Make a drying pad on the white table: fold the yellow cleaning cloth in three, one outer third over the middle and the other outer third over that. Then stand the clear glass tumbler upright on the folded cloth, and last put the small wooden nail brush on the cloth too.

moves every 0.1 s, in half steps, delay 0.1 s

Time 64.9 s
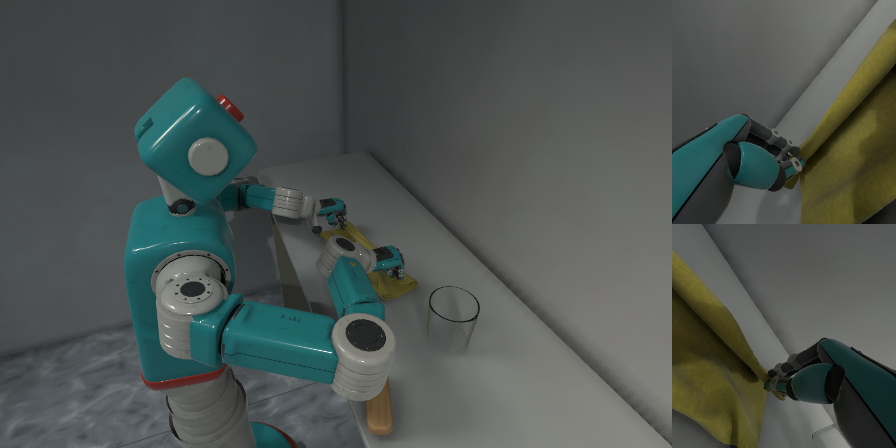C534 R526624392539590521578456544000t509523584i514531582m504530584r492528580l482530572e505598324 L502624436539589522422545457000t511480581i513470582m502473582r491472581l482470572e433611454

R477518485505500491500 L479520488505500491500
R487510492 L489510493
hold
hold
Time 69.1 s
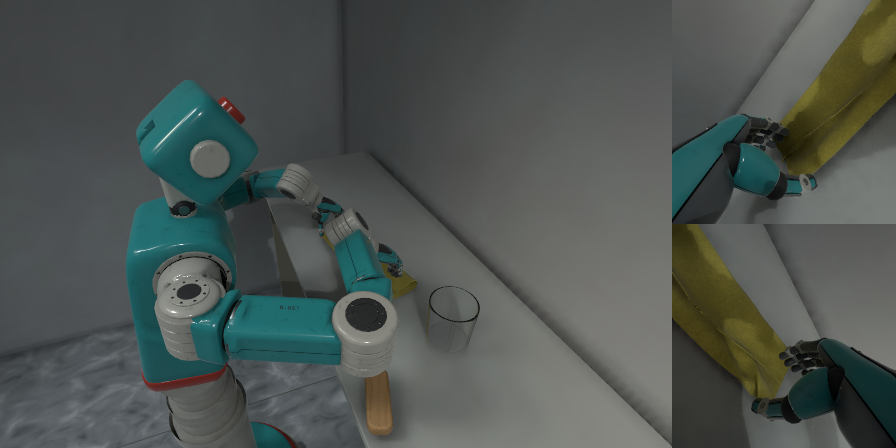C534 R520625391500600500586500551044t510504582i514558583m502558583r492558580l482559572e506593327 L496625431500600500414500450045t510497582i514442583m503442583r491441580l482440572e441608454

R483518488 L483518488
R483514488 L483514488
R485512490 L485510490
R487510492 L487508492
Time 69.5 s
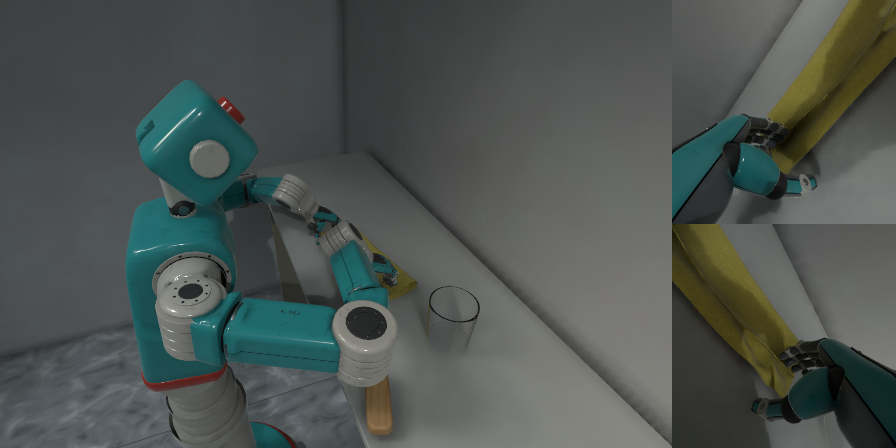C534 R517629389501600500586500551045t510504582i514558583m502558583r492558580l482560572e506595326 L493629429500600500414500450045t510497582i514442583m503442583r491441580l482440572e439609454

R489506493 L489506493
R493504493 L492504495
hold
R496498498 L498496498
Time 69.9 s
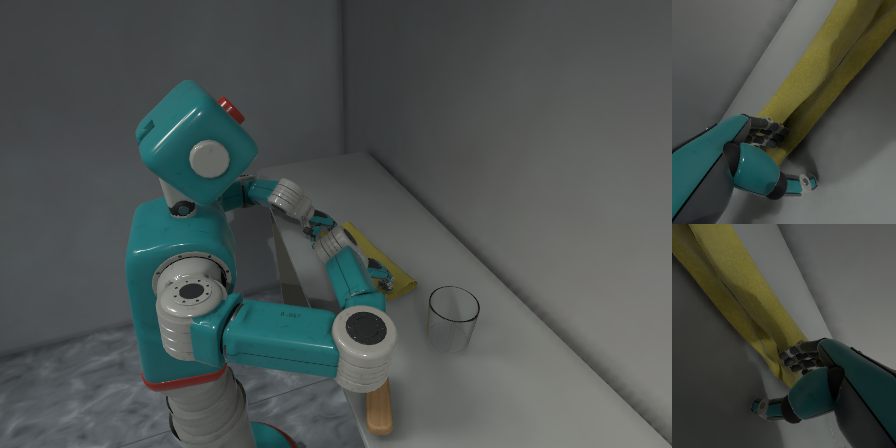C534 R515631388501600500586499551045t510504582i514558583m502558583r492558580l482560572e506596325 L491631428500600500414500450045t510497582i514442583m503441583r491441580l482440572e437610455

R496490498 L498490498
R496464498 L496464498
R496440498 L494440495e524472505
R494436497 L494436495e523462507
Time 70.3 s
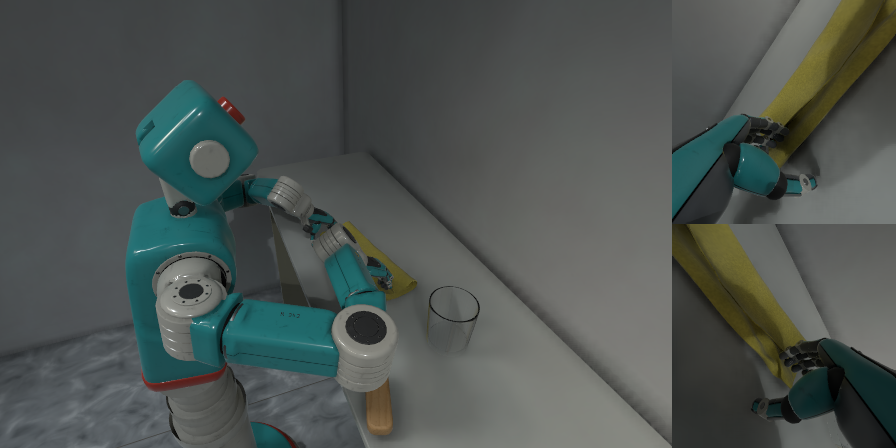C534 R514626388501600500586500551045t510504582i514558583m502558583r492558580l482560572e506593325 L490626428500600500414500450045t510497582i514442583m503441583r491441580l482440572e440607455

R494448495 L494448497e517464506
R496470498 L496472498e512480499
L498490498e506494499
hold
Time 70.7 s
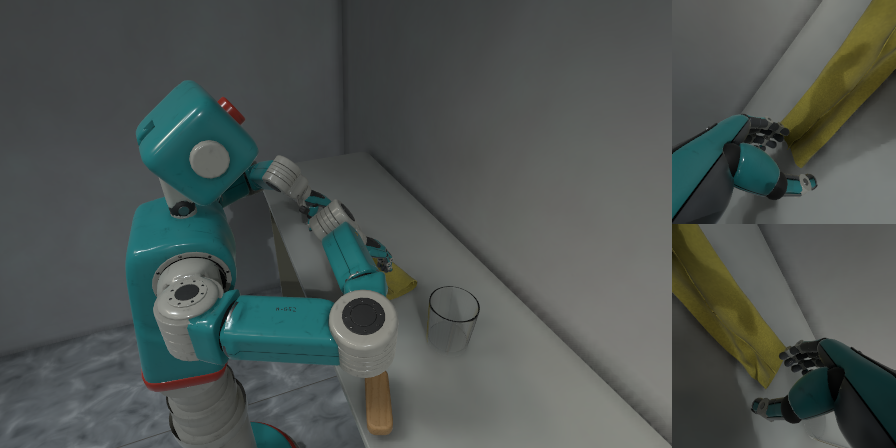C534 R514617387501600500586500551045t510504582i514558583m502558583r492558580l482560572e506589325 L490617428500600500414500450045t510497582i514442583m503441583r491441580l482440572e442602456

hold
hold
R512480485500502500500t500489499i500511500m500512500r500509500l500508496 L492480515502498496500t500507500i500493500m500493500r500493500l500494498e481478512
R527460471502506500500 L484460536503498494500e460462516
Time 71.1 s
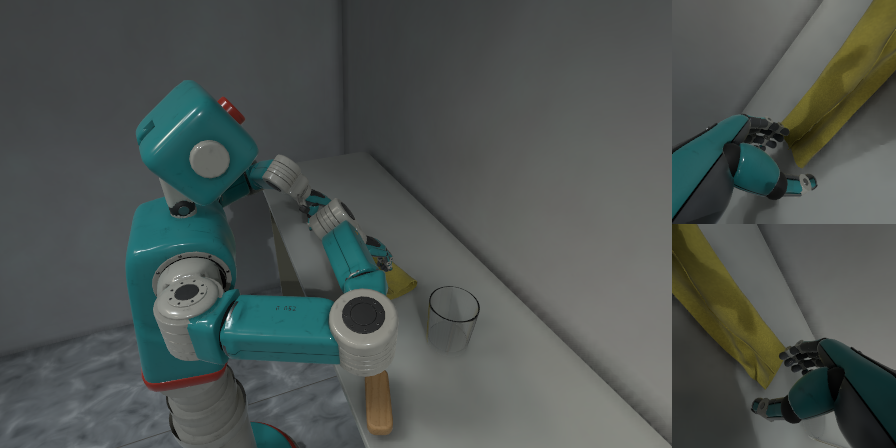C534 R514617387500600500586500551046t510503582i514559583m502559583r492559580l482560572e506589325 L490617428500600500414500450046t510497582i514441583m503441583r491441580l482439572e442602456

R546450453502512498500i500508499r500508500l499508496 L478442556505498491500
R561450440502516496500r500505500 L474432568507500489500
R572460432503520494500 L472430573510500487500
R574470428501522494500 L472436573510500485500
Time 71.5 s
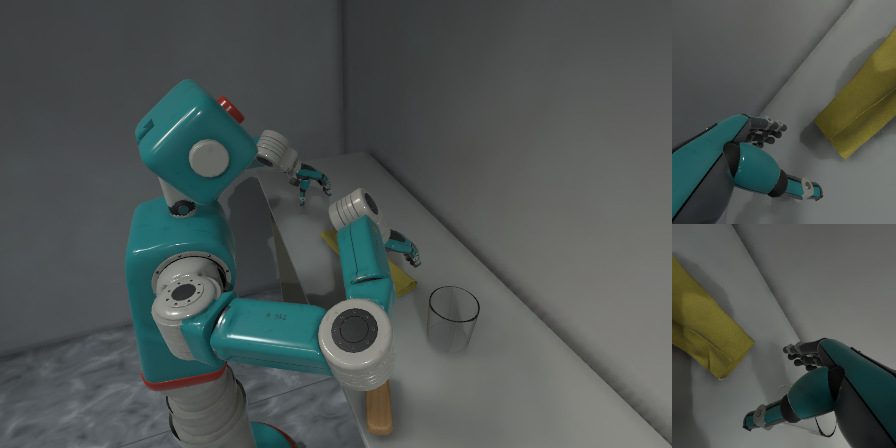C534 R525607377502600501591498542063t510493581i514569582m502570583r492569580l482567568e504585318 L486604441507600504414508449059t510504582i514435583m503435583r491434580l482435570e430593459

R574478428500520496500e486494464 L475454564507498489500
R572486432502518496500e487496472 L479474548505498492500
R559494442502514496500 L487488527
R543498457500510496500
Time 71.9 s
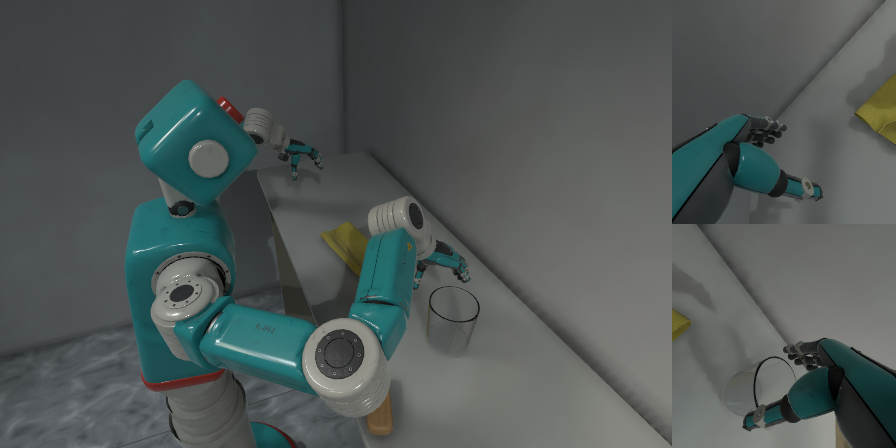C534 R541603363505600502596495529063t510493581i514569582m502570583r492570580l481568568e501584310 L481596454515599509416517449059t510504582i514435583m503435583r491434580l482435570e415587458

R523500476
hold
R498500498
hold
hold
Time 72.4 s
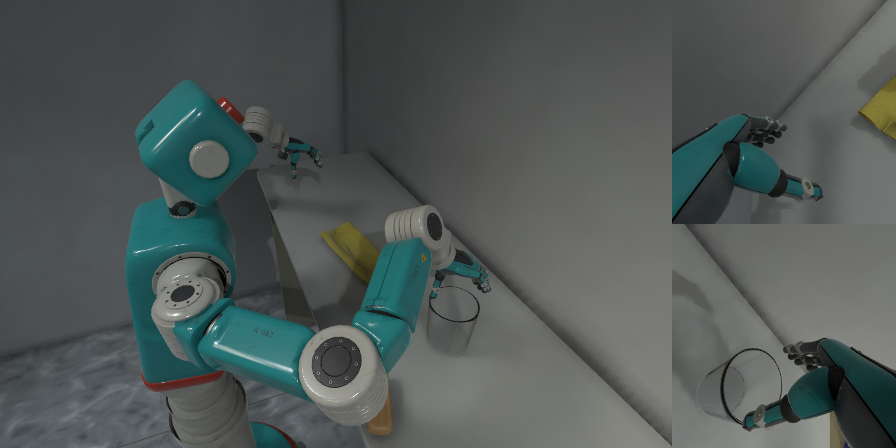C534 R546603358506600502596493526063t510493581i514569582m502570583r492570580l481568568e500585308 L481596454515599509416517449059t510504582i514435583m503435583r491434580l482435570e414586458

hold
hold
R496498500
hold
R498498500
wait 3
Rt500499500i500501500
Rt500495498i500506497m500503498r500501499
Rt500489494i500513493m500509495r500506497l500504497
Rt500486491i500516490m500515491r500513493l499509493
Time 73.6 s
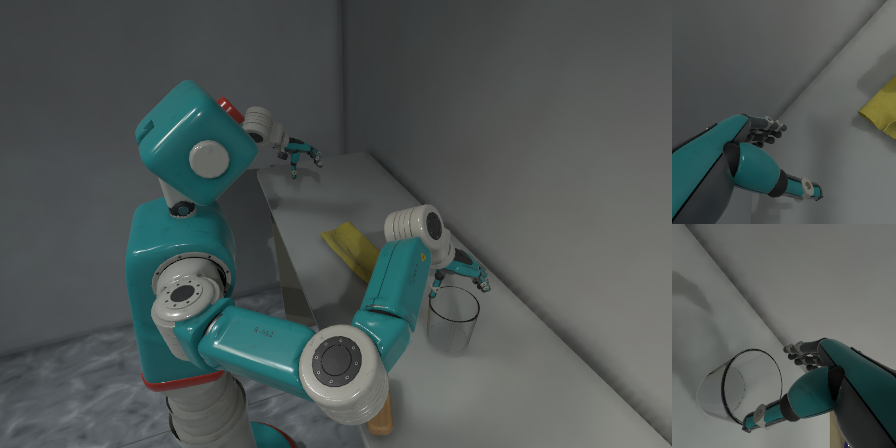C534 R545603359506600502596493526063t510491581i514570582m502571583r492570580l481568568e500585308 L481596454515599509416517449059t510504582i514435583m503435583r491434580l482435570e414586458

Rt500488491i500513490m500514490r500514491l499511491
Ri500509493l498511490
Ri500505495r500506494
Ri500503496
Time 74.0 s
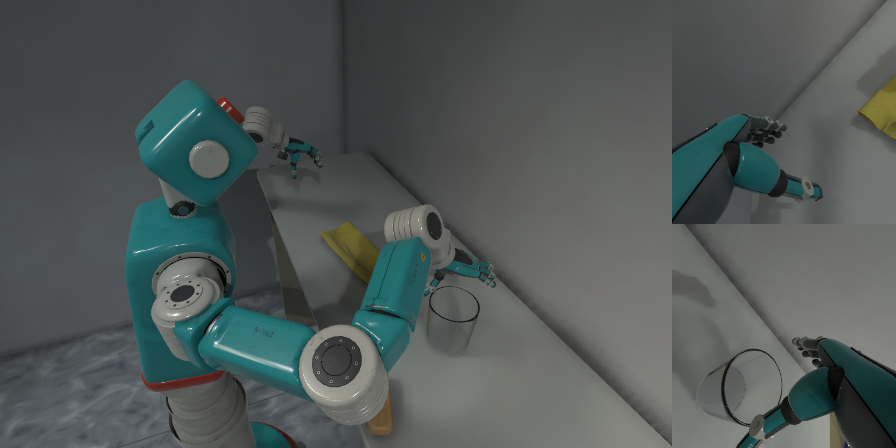C534 R545603359506600502596493526063t510476571i513585574m502586572r491585572l481578561e500585308 L481596454515599509416517449059t510504582i514435583m503435583r491434580l482435570e414586458

Ri500502497r500502498l500503496
Ri501502497
Ri501502497l500502497
Ri500502497
Ri500502497
Ri500501497
hold
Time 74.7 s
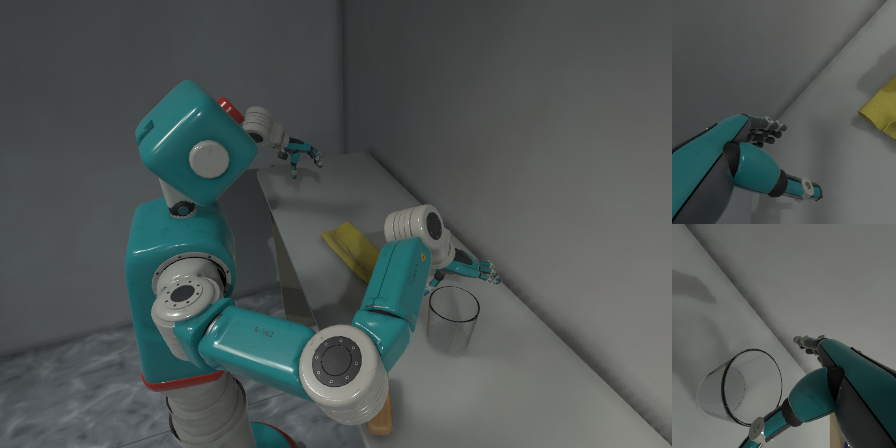C534 R545603359506600502596493526063t510475570i514586573m502587571r491588568l480582556e500585308 L481596454515599509416517449059t510504582i514435583m503435583r491434580l482435570e414586458

hold
R496512500500502500500i500501499
R494526499
R494536499
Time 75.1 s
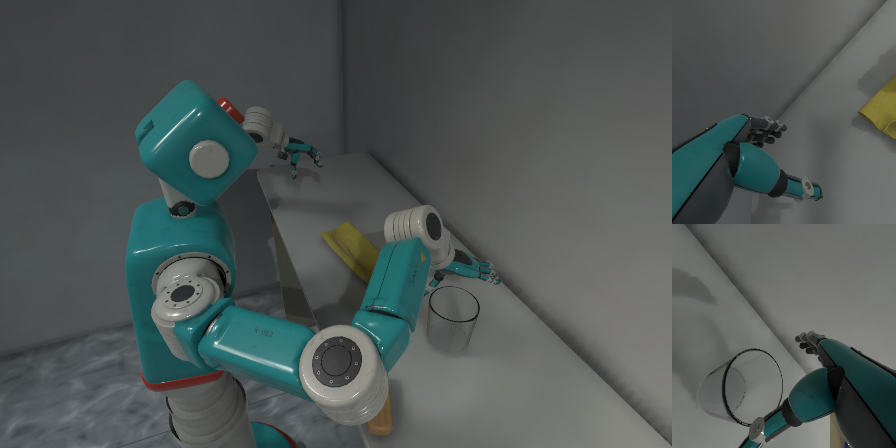C534 R545604359506600502596493526063t510475570i514587570m502587571r491588568l480582556e500585308 L481596454515599509416517449059t510504582i514435583m503435583r491434580l482435570e414586458

R496538500
R496534500
R496526500
R498512498
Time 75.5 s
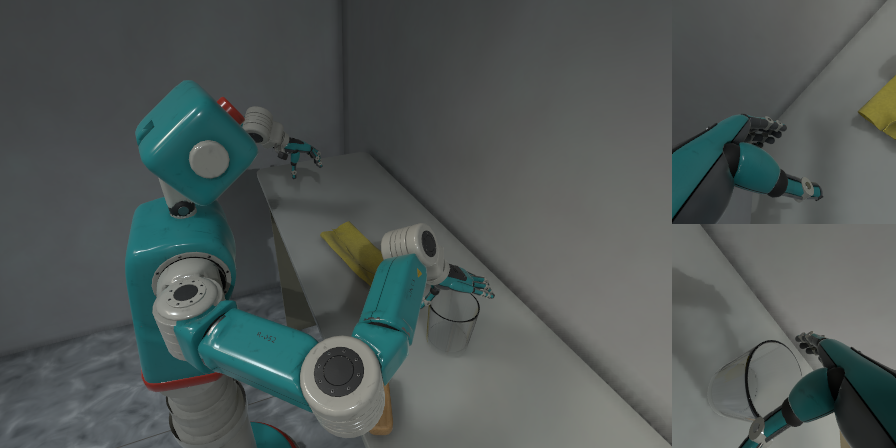C534 R545612359506600502597494525063t510475570i514587570m502587571r491588568l480582555e500589307 L481596454515599509416517449059t510504582i514435583m503435583r491434580l482435570e414586458

hold
Rl500501499
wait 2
Rt500504503i500495504m501495504r500495504l501496505
hold
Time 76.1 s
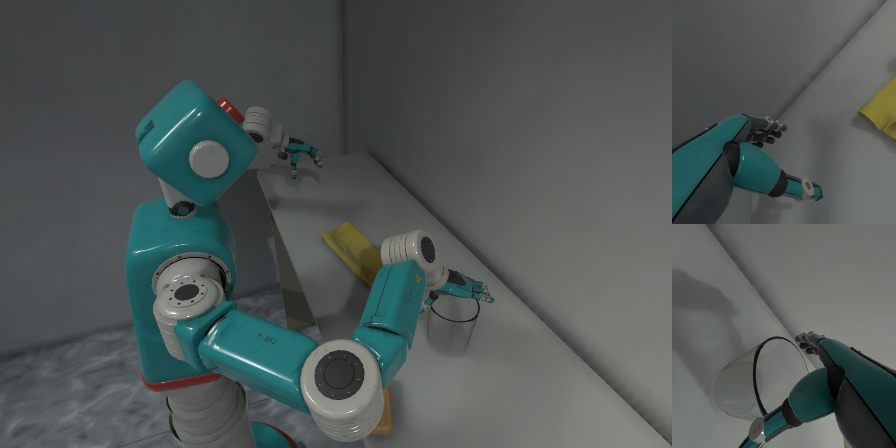C534 R545613359506600502597493525063t510475570i514587570m502587571r491588568l480583554e500589307 L481596454515599509416517449059t510504582i514435583m503435583r491434580l482435570e414586458

Ri500495504m500495504r500495504l501496505
Rt500502502i500494504m500495504r500496503l501496504
Ri500494504m500495503r500496503l501496504
Rt500502502i500494504m500495504r500495503l501496504
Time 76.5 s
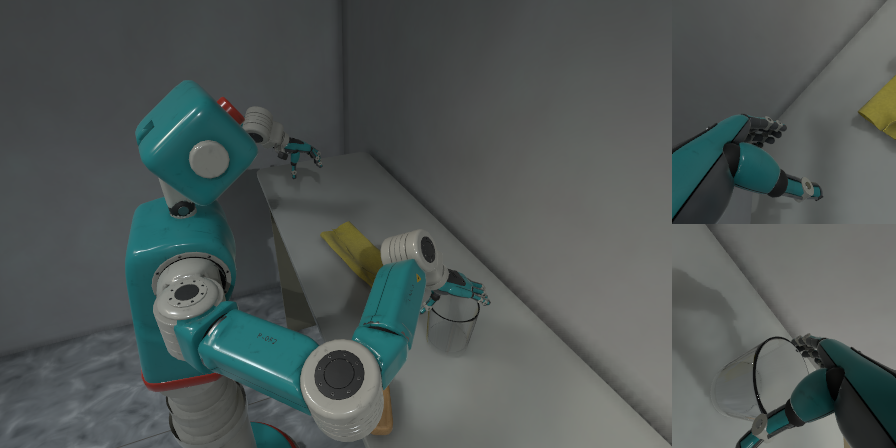C534 R545613359506600502597493525063t510479573i514581575m503581576r491582573l481578560e500589307 L481596454515599509416517449059t510504582i514435583m503435583r491434580l482435570e414586458

Rt500503502i500499501m500495503r500495503l500496503
Rt500504502m500495503r500496503l500496503
Rt500504502m500494503r500496503l500493505
Rt500504503m500499500r500496503l500496503
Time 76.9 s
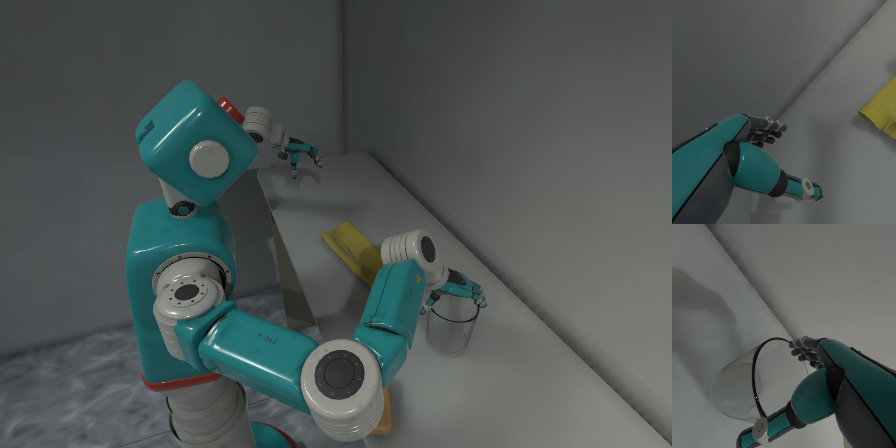C534 R545613359506600502597493525063t510483576i514578577m503576580r492576577l481572565e500589307 L481596454515599509416517449059t510504582i514435583m503435583r491434580l482435570e414586458

Rt500504502r500494503l500496503
Rt500504502r500494502l500497502
Rt500508502i500492503m500495501r500497501l500499500
Rt501518504i500487505m500492502r501496501
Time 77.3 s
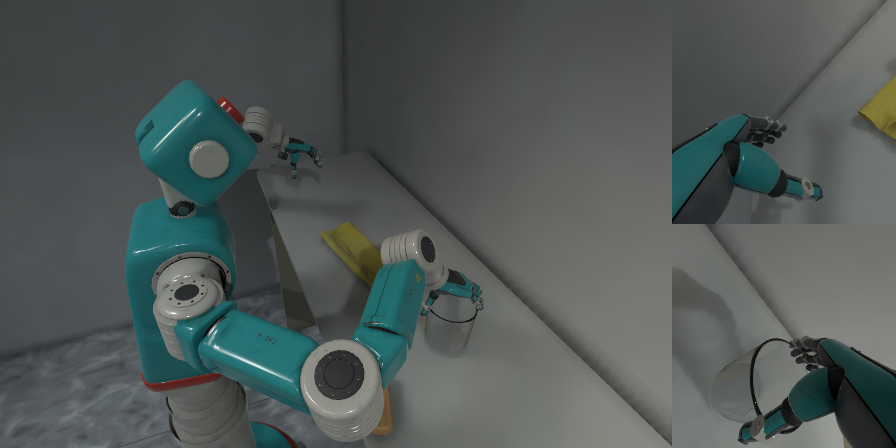C534 R545613359506600502597493525063t510487579i514578578m503575580r491572579l481567569e500589307 L481596454515599509416517449059t510504582i514435583m503435583r491434580l482435570e414586458

Rt501527504i500483505m500490502r501495501
Ri499486503r501494502
Rt500527503i499485504m500489502l499500500
Ri499486503
Rr500493502
Rl501501500
hold
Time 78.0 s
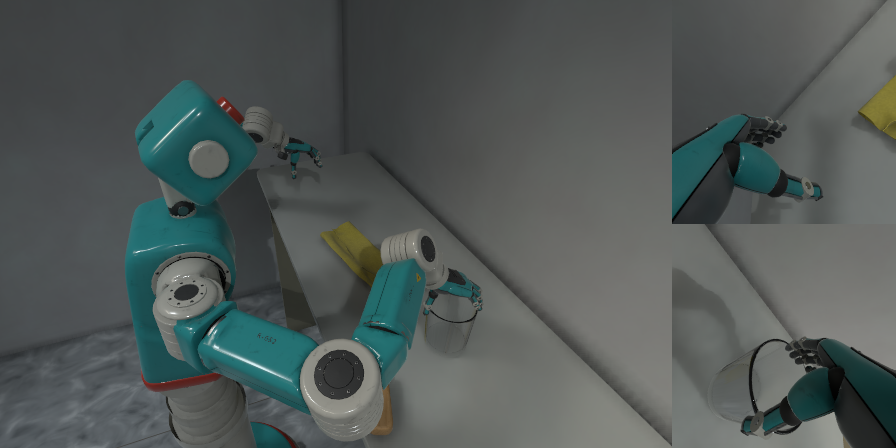C534 R545613359506600502597494525063t510490580i514573580m502573581r491572580l481566569e500589307 L481596454515599509416517449059t510504582i514435583m503435583r491434580l482435570e414587458

R498500500
R498482500
R498462502t499526502m501488502r502492502l500501499
R488446515500494498500
R478442534500486498500t496525501i499485504m502487501r502491502l499502499
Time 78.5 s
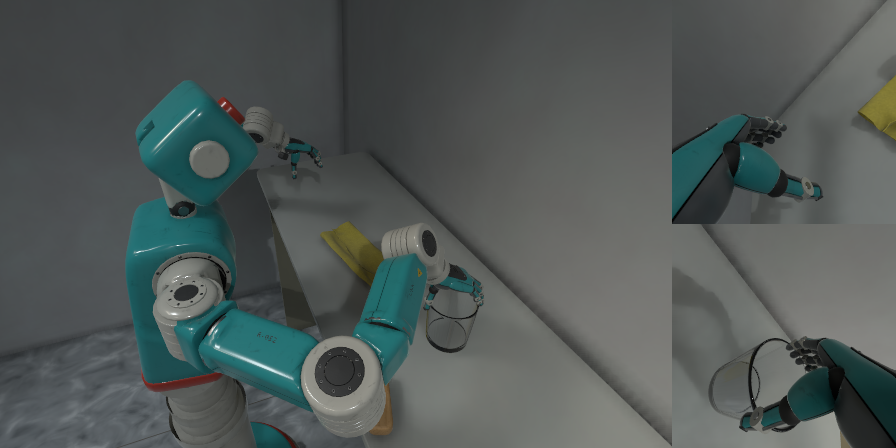C534 R545608360506600502596494526063t512491581i514574579m502574581r491573580l482566569e500587308 L481596454515599509416517449059t510504582i514435583m503435583r491434580l482435570e414587458

R466458557500474498500t495525501l500503498
R457480576500466500500e516486538 L498500500
R454494585500462500500t494523501i498483505r502489502e515490544
R452496587502462500500
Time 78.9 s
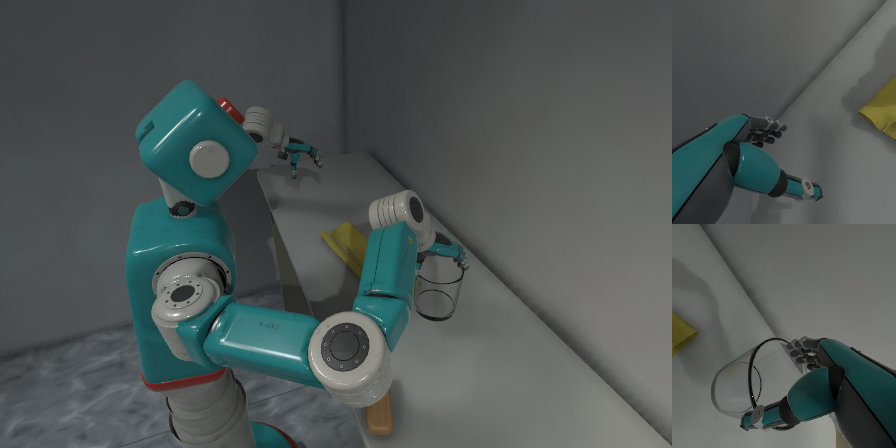C534 R539602371506600503591493542063t512492581i514575579m502575581r491573579l482569567e503584313 L481596454515599509416517449059t510504582i514435583m503435583r491434580l482435570e414586458

R452498585502462500500
R452498585500462500500
R452498587500462498500
R452498587502462498500
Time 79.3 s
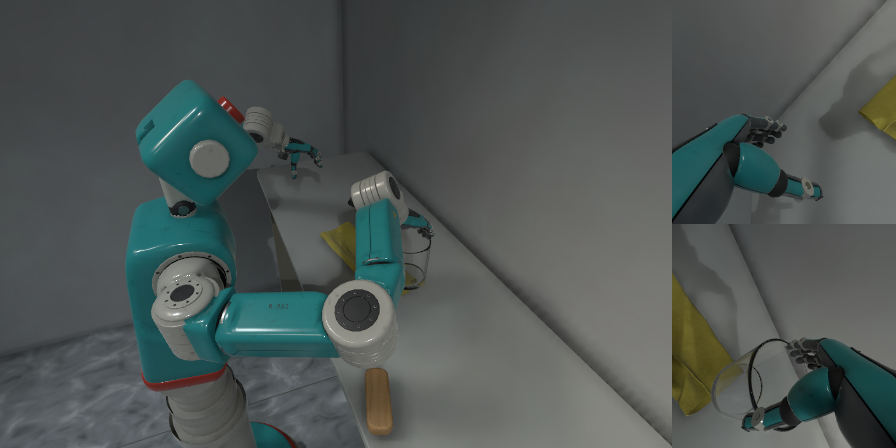C534 R529602390505600504576493565063t510492581i514575579m502574581r491573579l482569566e506583325 L481596454515599509416517449059t510504582i514435583m503435583r491434580l482435570e414586458

R452498585502462500500
R452496583500462500500
R452496585500462500500e489492577
R452498583500462500500t495523501m502486502
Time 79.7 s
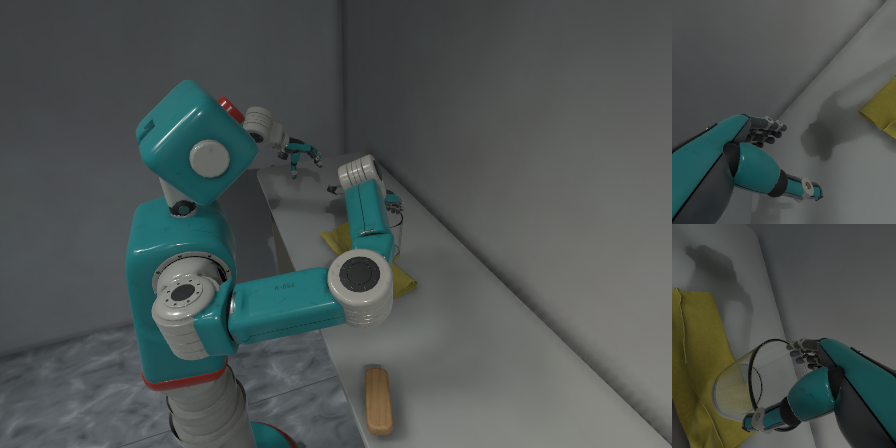C534 R519602409504600506554493584063t510492581i514575579m502574581r491573579l482569566e506583340 L481596454515599509416517449059t510504582i514435583m503435583r491434580l482435570e414586458

R455502576502464500500
R460506566502466500500
R471522541500478498500
R482536518
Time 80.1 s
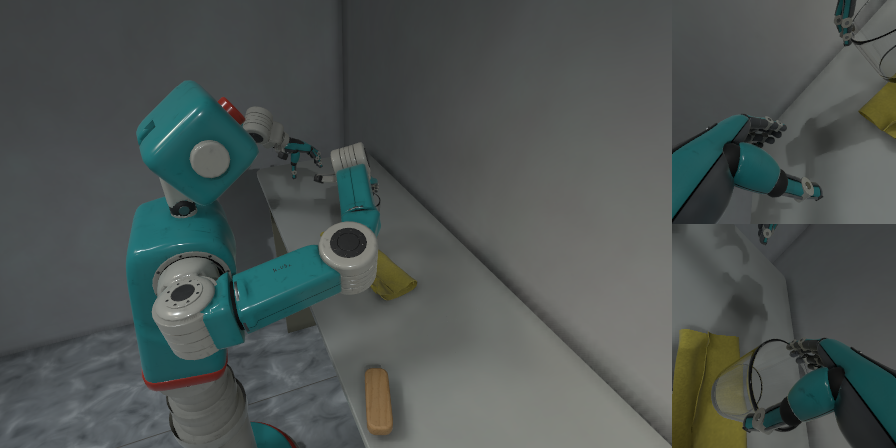C534 R510603426502600507530493595063t509492581i514575579m503574581r491573579l482569566e502583354 L481596454515599509416517449059t510504582i514435583m503435583r491434580l482435570e414587458

R486534498
R487522492
R487514490
R489508491t496522501i498483504r502488503
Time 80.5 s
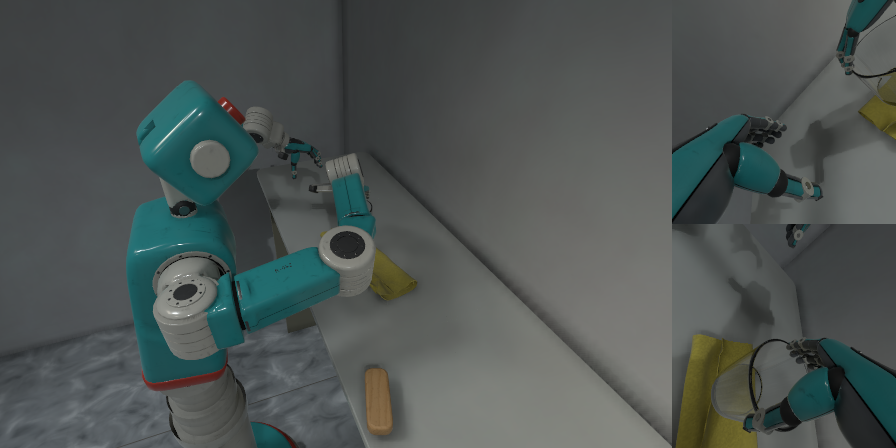C534 R507609428503600507527493596063t509492581i514575579m503574581r491573579l482569566e502587356 L481596454515599509416517449059t510504582i514435583m503435583r491434580l482435570e414587458

hold
hold
hold
hold
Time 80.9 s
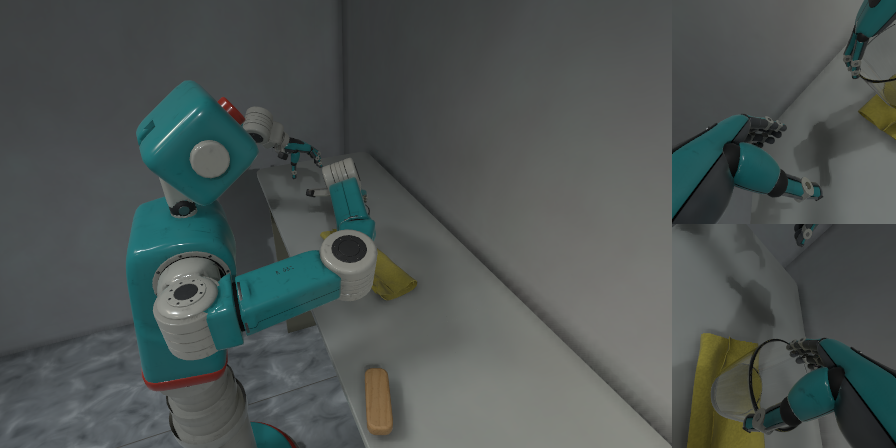C534 R506611427503600507527493596063t509492581i514575579m503574581r491573579l482569566e502588355 L481596454515599509416517449059t510504582i514435583m503435583r491434580l482435570e414587458

hold
R498496496t496521501m502487501r502487503
hold
R498498496
R498498496
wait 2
R498500496
R496504496t497521501r502486503
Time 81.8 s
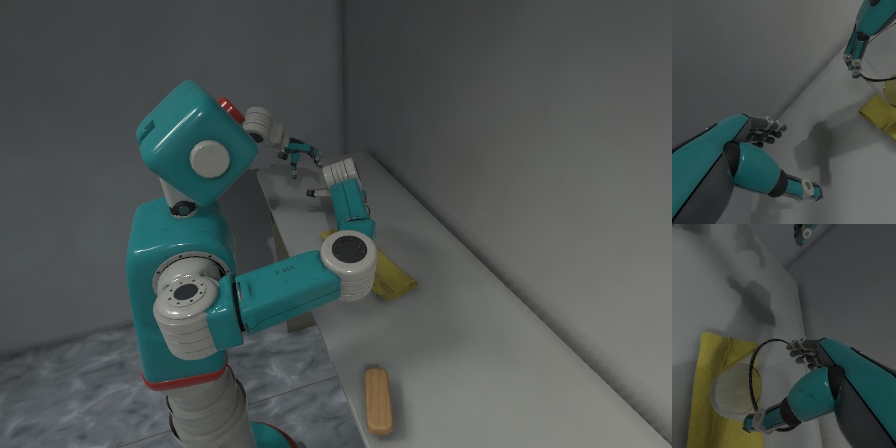C534 R506611427503600507527493596063t509492581i514575579m503574581r491573579l482569566e502588355 L481596454515599509416517449059t510504582i514435583m503435583r491434580l482435570e414587458

R494508495502500502500
R494508495
R496508496
R500498498
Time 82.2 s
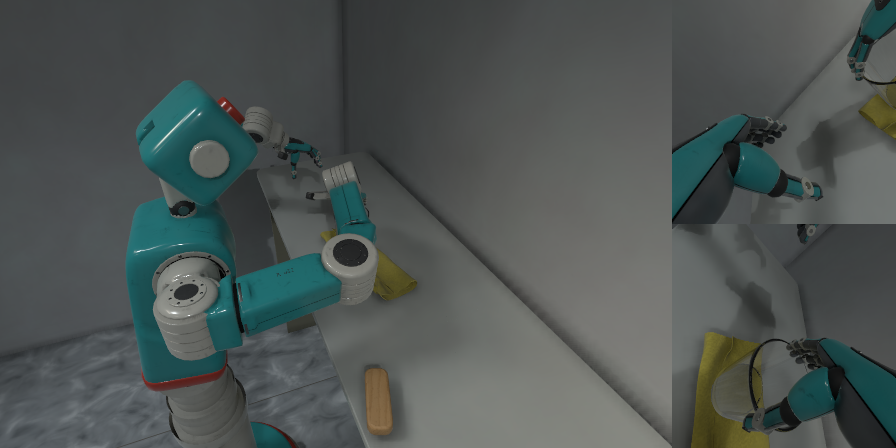C534 R505612427502600508527492596063t510492581i514575579m503574581r491573579l482569566e502589354 L481596454515599509416517449059t510504582i514435583m503435583r491434580l482435570e414587458

R500496498
hold
hold
Rt496520501i497483504r502485503
hold
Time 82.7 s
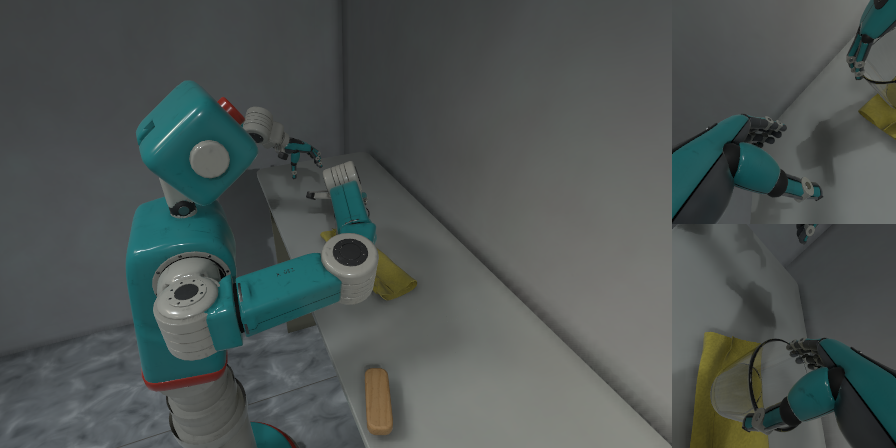C534 R505612427502600507527493596063t510492581i514575579m503574581r491573579l482569566e502589354 L481596454515599509416517449059t510504582i514435583m503435583r491434580l482435570e414587458

R498500498t497512502i498490503m501492501r501491502
Rt500502501i500498501m500499501r500499501
Rt500499500i500502499m500502499r500502499l500502499
Rt500498500i500504498m500504498r500504498l500504497
Rt500497498i500507494m500508494r501504497l500507495
Rt500488491i500512489m500512490r501515488l498510492
Rt499486487i500509493r501508494
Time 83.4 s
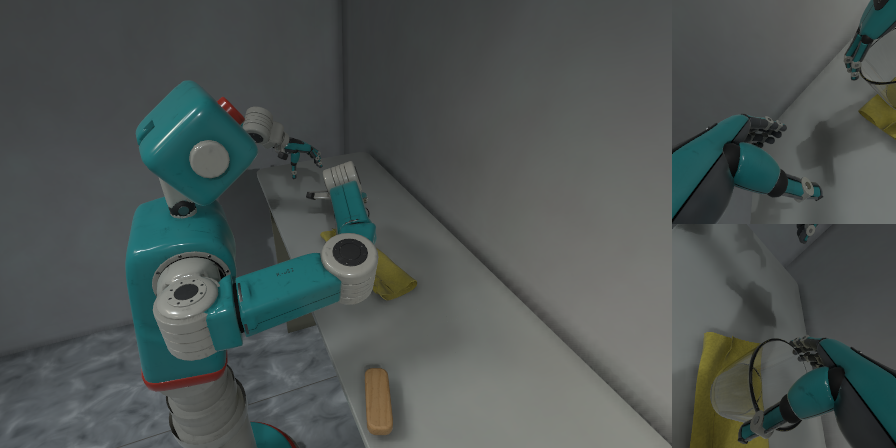C534 R505612427502600507527493596063t510486578i514581575m502581577r491578577l482576562e502589354 L481596454515599509416517449059t510504582i514435583m503435583r491434580l482435570e414587458

Rt500492492i500503498m500503497r500506495l499505495
Rt500498497
Rt500500501
Ri500499501
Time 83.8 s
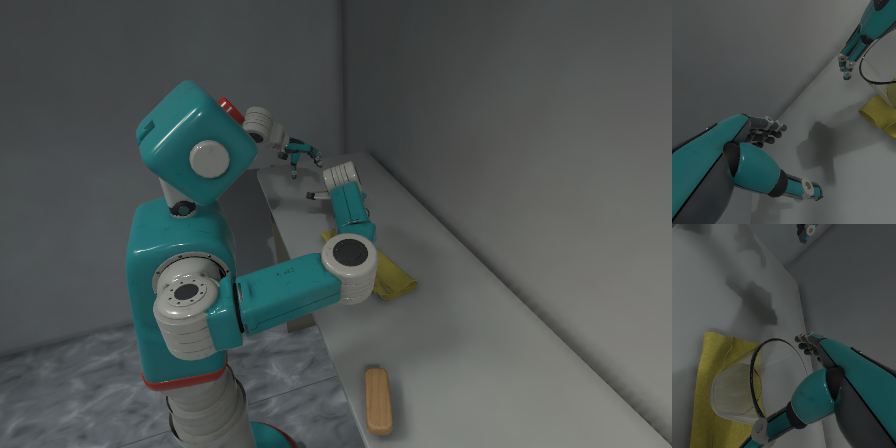C534 R505612427502600507527493596063t510476570i514586571m502586572r492586570l480582556e502589354 L481596454515599509416517449059t510504582i514435583m503435583r491434580l482435570e414587458

Rt500501501
hold
hold
R498492498
R498478498
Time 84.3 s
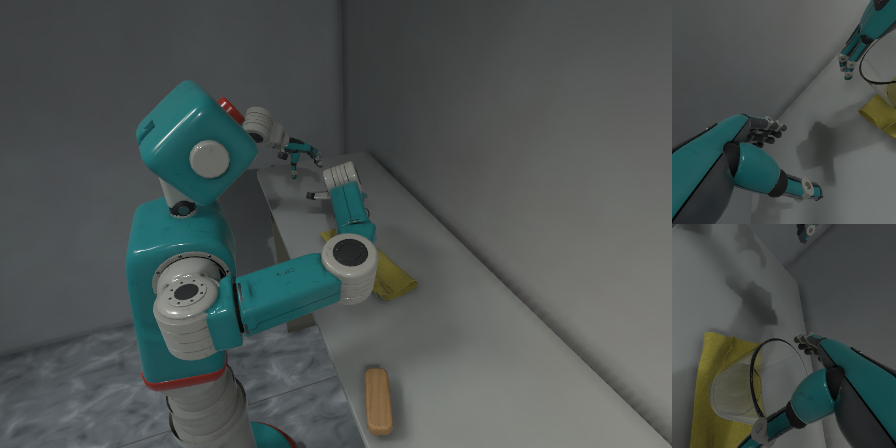C534 R505612427502600507527493596063t510477571i514586572m502586572r492587570l480582556e502589354 L481596454515599509416517449059t510504582i514435583m503435583r491434580l482435570e414587458

R499462494
R500452486500504500500
R500456468500510502500
R503478436502522504500
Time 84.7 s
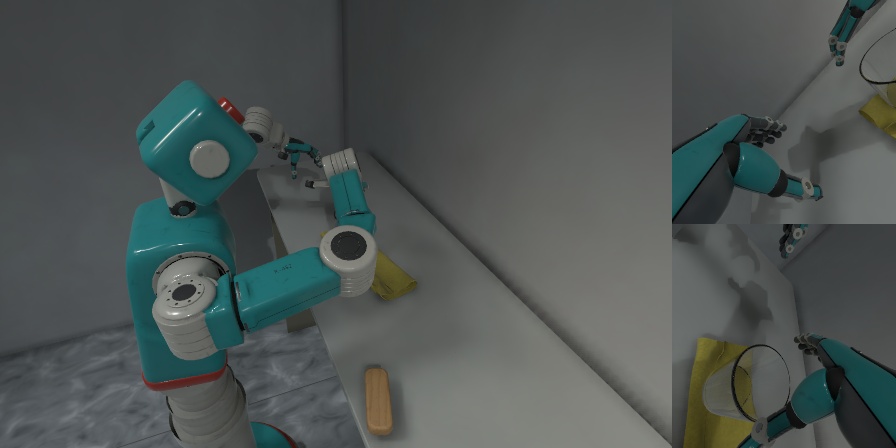C534 R506604425502600507529493595063t510477571i514586572m502586572r492587570l480582556e502585354 L481596454515599509416517449059t510504582i514435583m503435583r491434580l482435570e414587458

R506500410506532505500
R507510398505534507500
R507510398503534506500
R505510400503536506500e502510412
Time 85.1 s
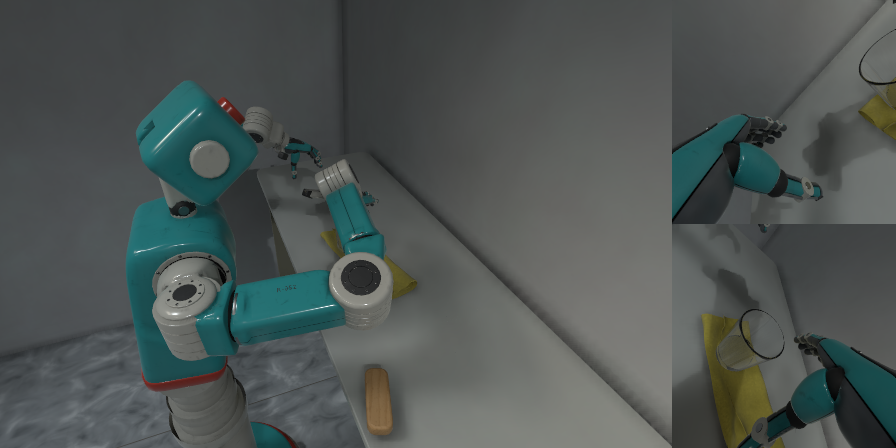C534 R507604404499599511552491585063t510477571i514586572m502586572r492587570l480582556e506586334 L481596454515599509416517449059t510504582i514435583m503435583r491434580l482435570e414587458

R505510400503536506500e494508413
R507512400503536508500e486510410
R507512398505536509500e476512411
R507510400505534507500e466508408
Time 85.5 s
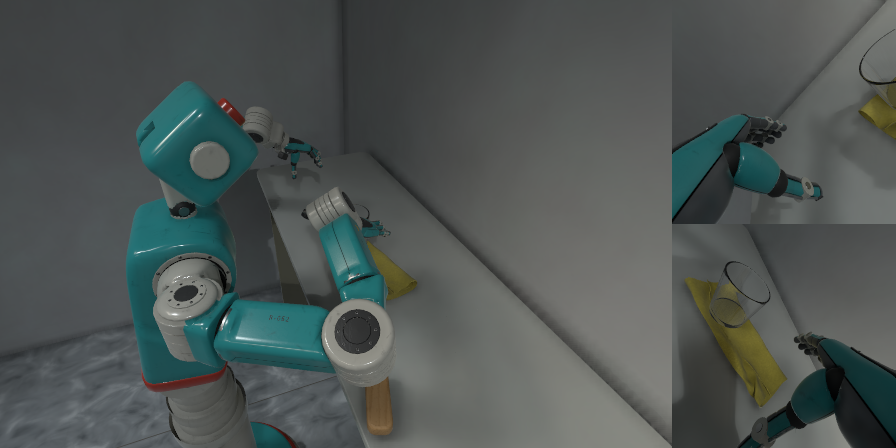C534 R509606386498599514571492570063t510477571i514586572m502586572r492587570l480582556e505588320 L481596454515599509416517449059t510504582i514435583m503435583r491434580l482435570e414587458

R507510400503534506500
R507512400503534506500
R507510400503536506500
R507510400503536506500
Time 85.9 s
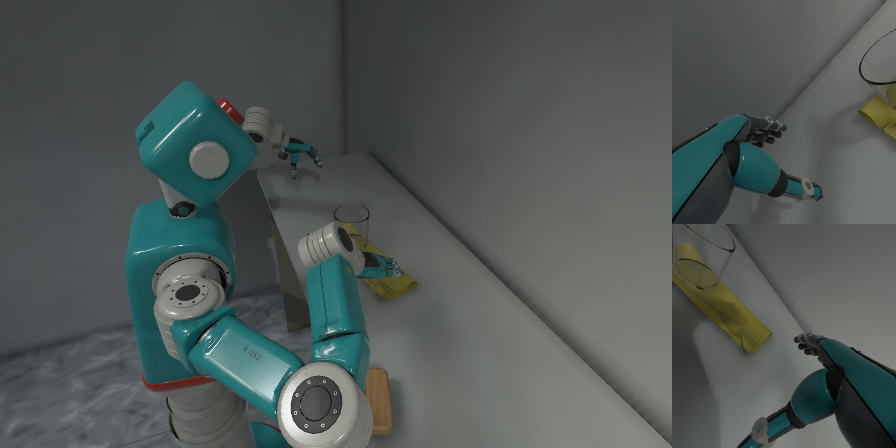C534 R511609365497598518586493550063t510477571i514586572m502586572r492587570l480582556e495589300 L481596454515599509416517449059t510504582i514435583m503435583r491434580l482435570e414587458

R507512402503534506500
R507514404503532506500
R506514408503530506500
R506514412504528504500
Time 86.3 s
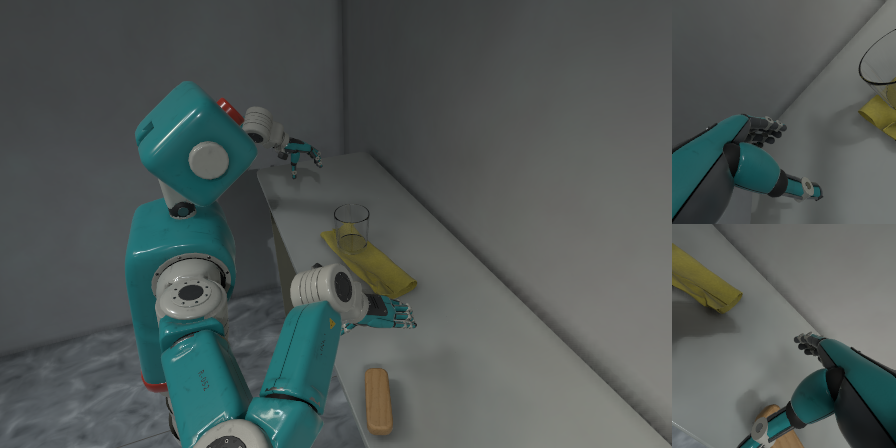C534 R512612345497598522596497527063t510477571i514586572m502586572r492587570l480582556e478589285 L481596454515599509416517449059t510504582i514435583m503435583r491434580l482435570e414587458

R505514418502524504500
R504514432502518504500
R501510452502514502500
R501504476
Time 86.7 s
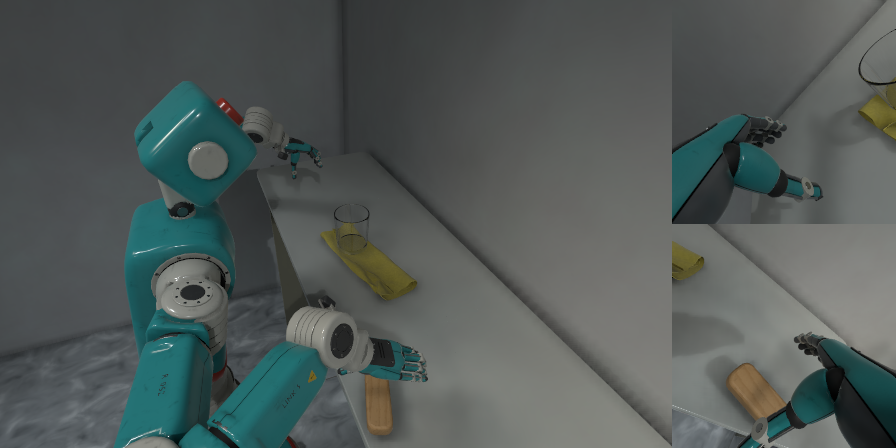C534 R514615329498597524599500511063t510477571i514586572m502586572r492587570l480582556e461586279 L481596454515599509416517449059t510504582i514435583m503435583r491434580l482435570e415587458

R499500492
hold
hold
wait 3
R500500502
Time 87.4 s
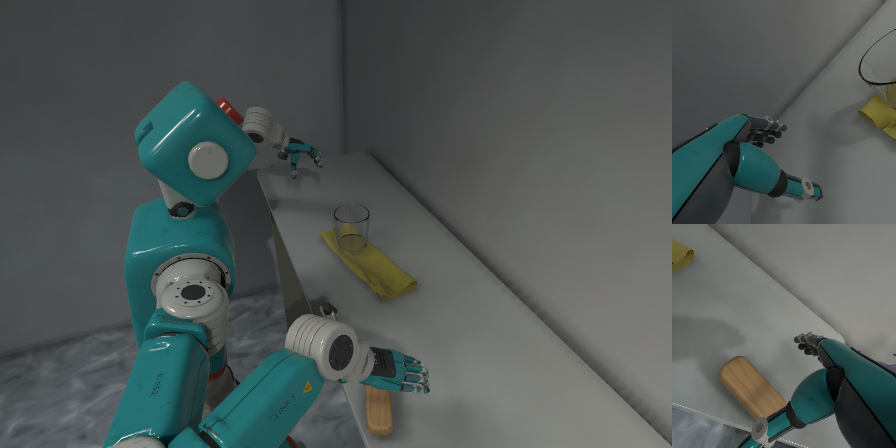C534 R514615328498597524600500509063t510477571i514586572m502586572r492587570l480582556e458585279 L481596454515599509416517449059t510504582i514435583m503435583r491434580l482435570e415587458

hold
hold
hold
R496516500500502500500t500504504i500490507m500491507r500490507l501492508
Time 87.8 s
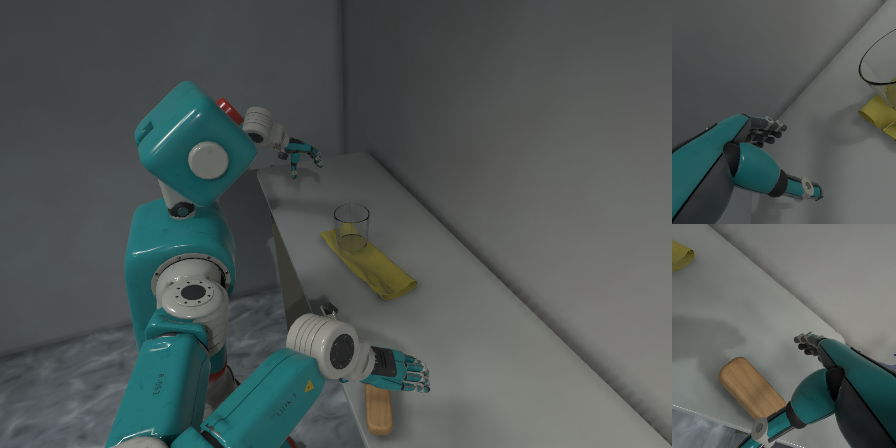C534 R514615328498597524600500509063t510477571i514586572m502586572r492587570l480582556e459585279 L481596454515599509416517449059t510504582i514435583m503435583r491434580l482435570e415587458

R494532497t500511508i500488508m500488508r500488508l501490510
R494542497500502500500i500487508m500487508r500487508l501490509
R496544502t500508505i500488506m500487505r500487505l501490507
R498538504t500505503i500494503m500495503r500495503
